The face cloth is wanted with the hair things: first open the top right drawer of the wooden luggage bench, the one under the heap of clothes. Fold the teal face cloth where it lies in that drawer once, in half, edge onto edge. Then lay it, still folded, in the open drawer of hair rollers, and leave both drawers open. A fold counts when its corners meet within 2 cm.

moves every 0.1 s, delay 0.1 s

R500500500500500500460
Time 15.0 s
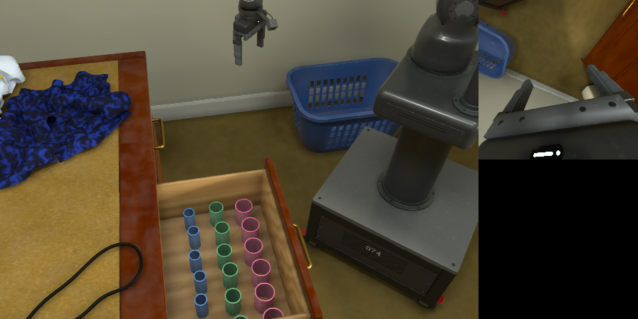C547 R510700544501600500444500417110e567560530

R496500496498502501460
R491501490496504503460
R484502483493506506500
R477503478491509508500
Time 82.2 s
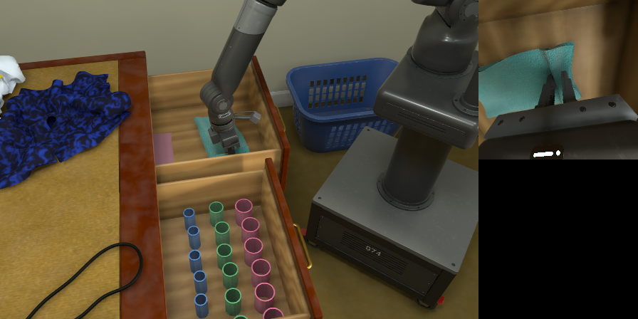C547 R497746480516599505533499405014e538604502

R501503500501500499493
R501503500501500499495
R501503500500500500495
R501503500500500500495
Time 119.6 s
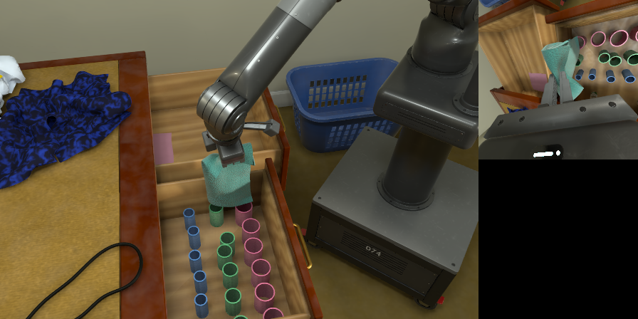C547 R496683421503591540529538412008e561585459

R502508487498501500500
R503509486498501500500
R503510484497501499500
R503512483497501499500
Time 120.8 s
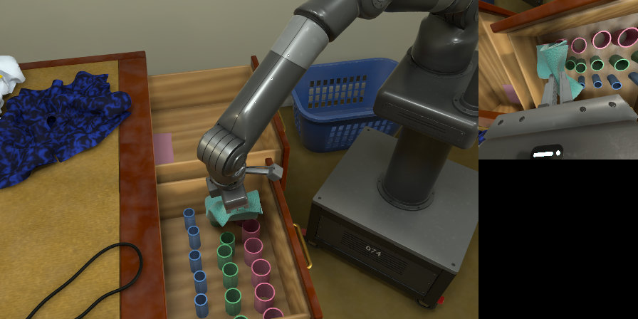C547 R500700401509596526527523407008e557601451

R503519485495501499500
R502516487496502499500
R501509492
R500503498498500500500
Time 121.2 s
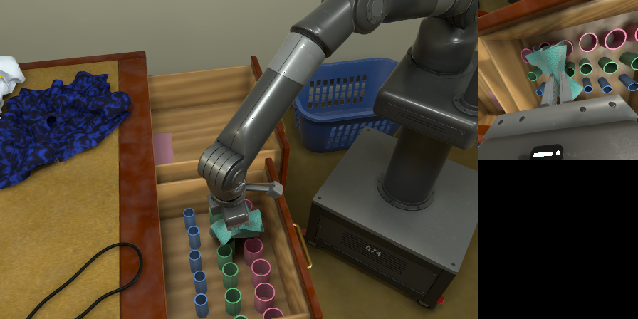C547 R501709393511598519525516404008e556608450

hold
R500499500
hold
hold
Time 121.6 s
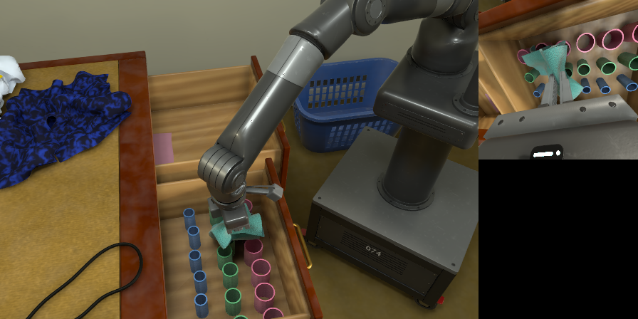C547 R501710393511598517525514404008e556608450

hold
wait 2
R500498501
R499492508499500499500
R497484516498500499500
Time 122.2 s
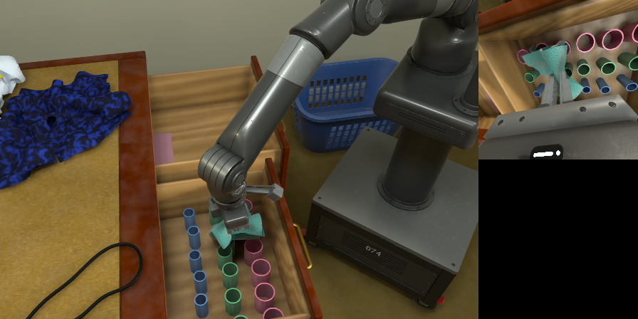C547 R501709393511598517525514404008e556608450

R496478521497501499500
R497476522497500499500
R496476523497500499500
R496476523497500499500
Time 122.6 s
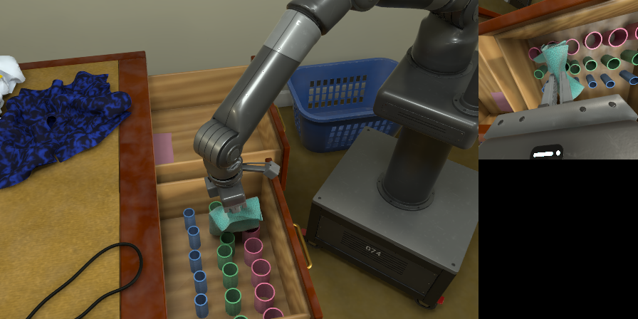C547 R500701401513598514525511404008e555598457

R496475523497499499500
R497474523497499499500
R497472521497499499500
R497471518497499499500e502480522
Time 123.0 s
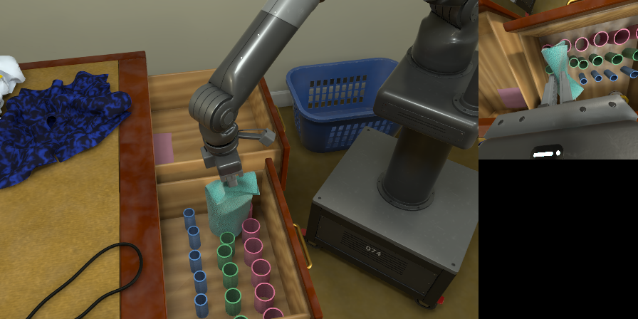C547 R498691411514599510526506404008e555586467

R498469514497499499500e503481521
R498468512497499499500
R498467512497499499500
R498468513498499499500
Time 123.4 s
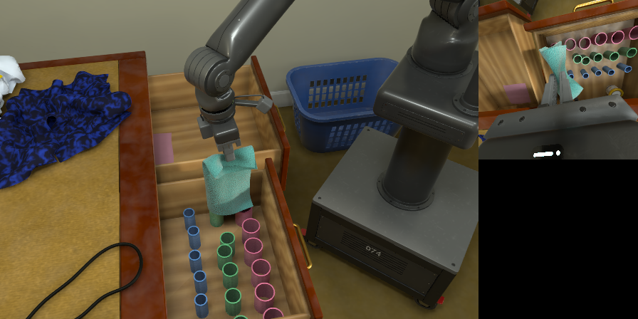C547 R497680417514599506527502404008e557578475

R497469516
R497472518500498500500
R496481525
R496489529500498499500
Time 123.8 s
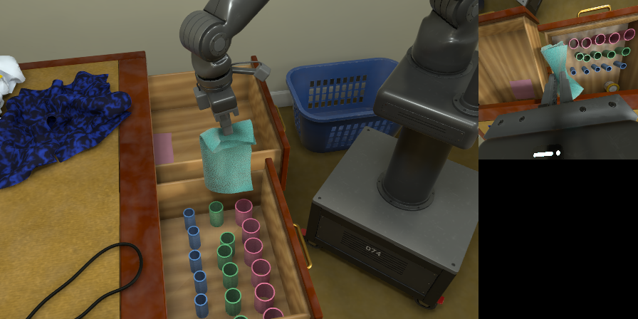C547 R496665424515599504530500404008e560571481

R495496529
R496499523
R498501514
hold
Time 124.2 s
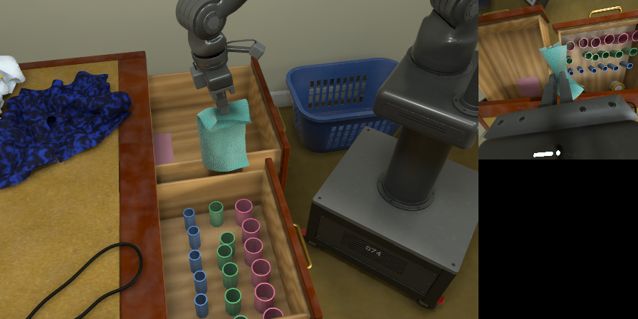C547 R494662435515599505531500405008e561567488

R500499501500499500500
R500499500
hold
hold
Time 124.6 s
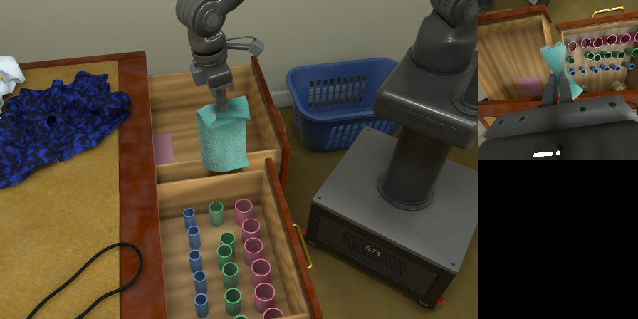C547 R493662437515599505532500405008e561567488

hold
hold
hold
hold
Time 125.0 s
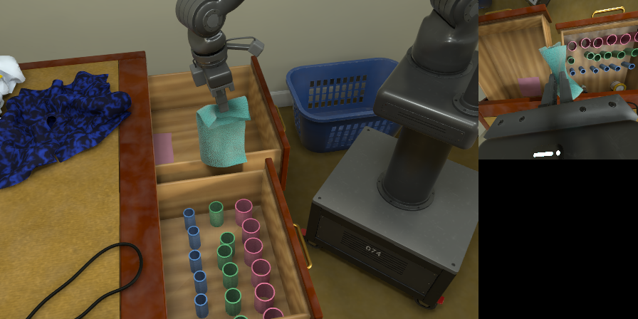C547 R493662436515599505532500405008e561567488

hold
hold
hold
hold
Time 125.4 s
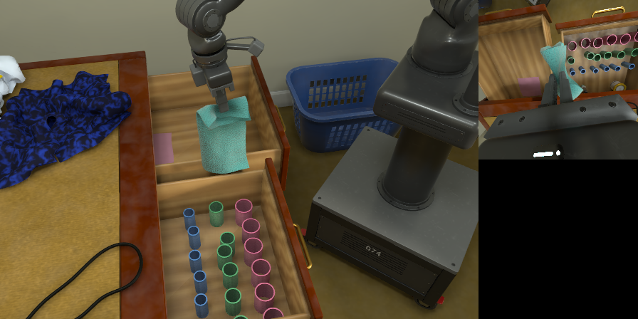C547 R493662436515599505532500405008e561567488

hold
hold
hold
hold
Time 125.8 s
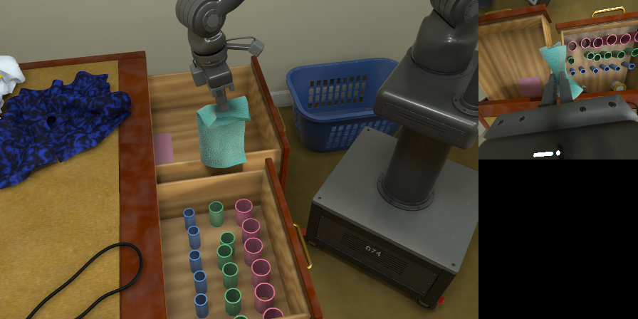C547 R493662436515599505532500405008e561567488

hold
hold
hold
hold
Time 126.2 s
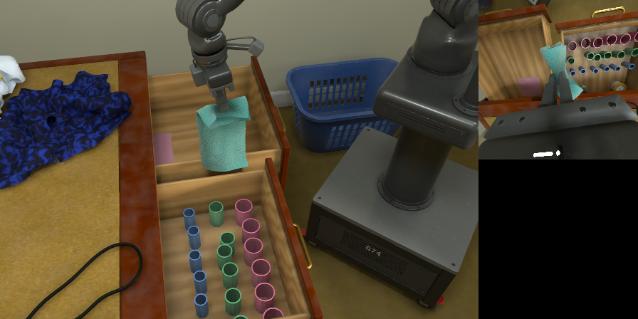C547 R493662436515599505532500405008e561567488

hold
hold
hold
hold
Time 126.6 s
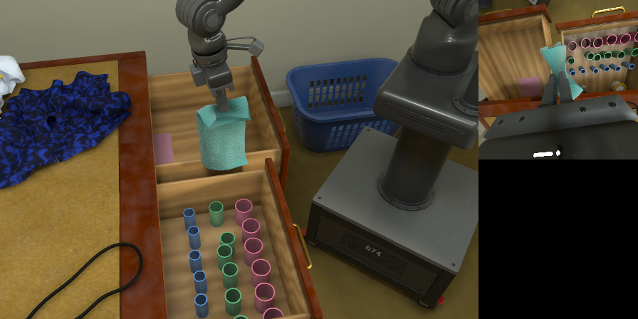C547 R493662436515599505532500405008e561567488

hold
hold
hold
hold
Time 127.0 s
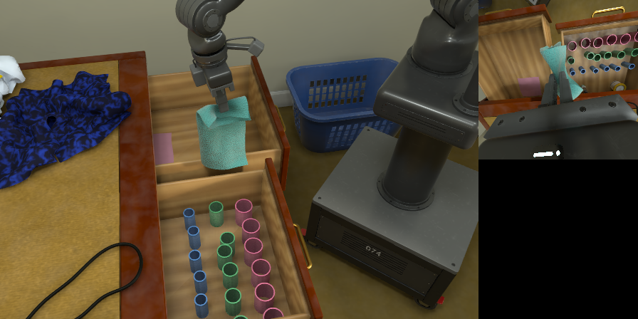C547 R493662436515599505532500405008e561567488

hold
hold
hold
hold
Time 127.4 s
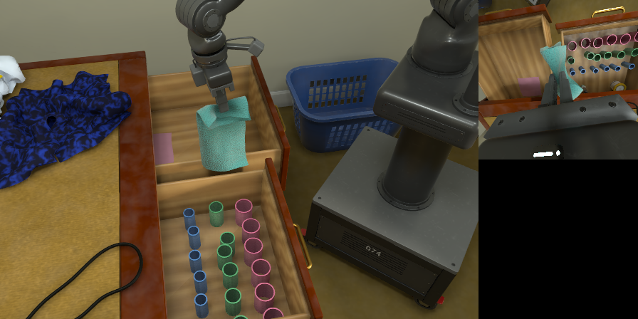C547 R493662436515599505532500405008e561567488

hold
hold
hold
R500510501
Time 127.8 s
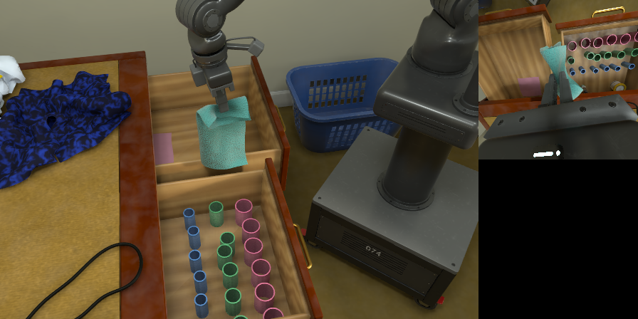C547 R493662436515599505532500405008e561567488

R499521502500501500500
R499528501
R500528499500501501500
R501526492500502501500
